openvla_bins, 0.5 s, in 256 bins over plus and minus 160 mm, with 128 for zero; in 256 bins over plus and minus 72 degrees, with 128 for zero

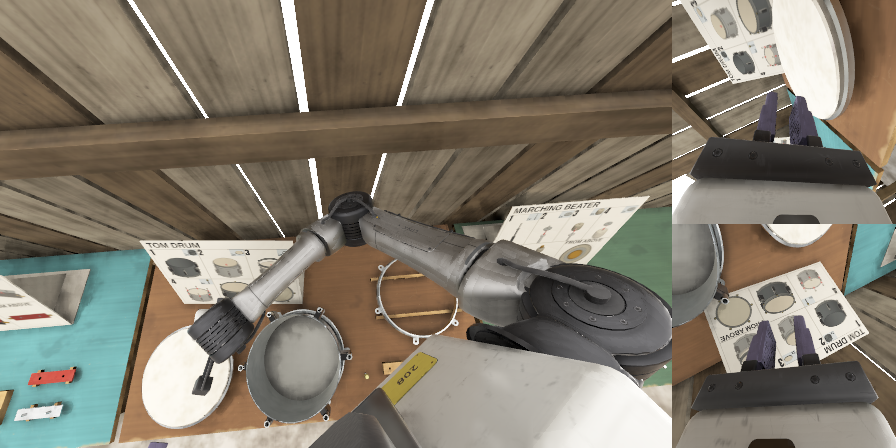R -255 217 515, -43 28 86, -91 -13 -41, 26. L -439 552 560, 6 -73 68, -45 59 67, 19. Base. Head -37 68. Camera 864, 0 -37 -93

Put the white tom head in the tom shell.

128 128 128 128 128 128 69 146 173 150 158 150 87 51 128 128 128 128 128
